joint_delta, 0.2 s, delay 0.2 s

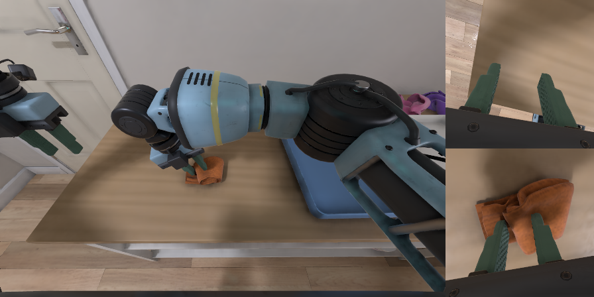R joints 132 -10 -95 77 91 -105 74, 475 71 795, 7 -34 -94, 19 -92 35, 28. L joints 152 69 -99 113 104 -100 49, 462 361 893, 0 0 -100, 8 -100 0, 45. Torso joints 247. Base. Head 0 49. Camera 241 0 1144, 66 0 -75, 0 -100 0

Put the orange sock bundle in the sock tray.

R508493545489497465500509 L502500501500501498501500 T498 B500500500 E500500
